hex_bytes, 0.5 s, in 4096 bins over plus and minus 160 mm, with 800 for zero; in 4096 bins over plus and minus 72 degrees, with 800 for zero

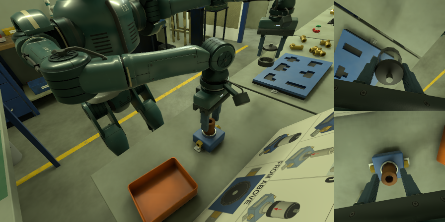R 94 367 363, 0 100 -1, -70 -1 -71, 46. L 362 293 635, -1 100 0, -87 0 49, 51. Base. Camera 455, -7 65 76, 99 10 0

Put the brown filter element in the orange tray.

7FF7FE8B780080080095D800800800800800800A0D800800800
